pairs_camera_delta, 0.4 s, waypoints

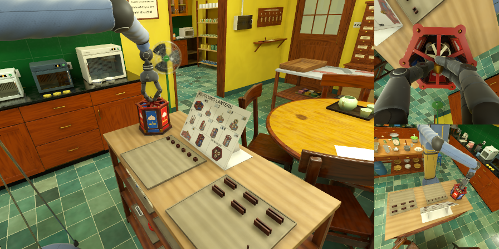R -219 -165 1369, 6 89 44, -100 4 5, 7, tips 0 -17 175, 15 5 176, -15 21 178. Base. Camera 679, -5 -89 -45

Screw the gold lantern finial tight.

position x=-1 y=+0 z=+1 rotation rx=+2.8 ry=+42.3 rz=+21.1 grip=-7 thumb thumb_x=+0 thumb_y=+17 thumb_z=-9 index index_x=+0 index_y=-11 index_z=-6 middle middle_x=+0 middle_y=-19 middle_z=-7 | base forward=+0 left=+0 turn_left=+0.0
